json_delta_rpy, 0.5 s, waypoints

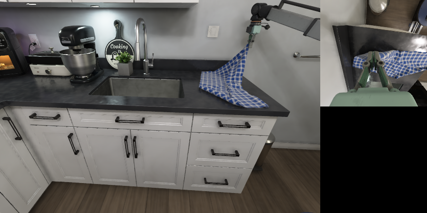R 874 353 1162, 1 -4 -100, -99 -15 0, 2. Base. Camera -341 946 1314, 87 5 -50, 6 -100 1

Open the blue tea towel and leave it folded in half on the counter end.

{"arm": {"position": {"x": -8.6, "y": -7.6, "z": 16.4}, "rotation": {"roll": 0.1, "pitch": 0.1, "yaw": 0.9}, "grip": 0.03}, "base": {"forward": 0.0, "left": -0.1, "turn_left": 0.0}}
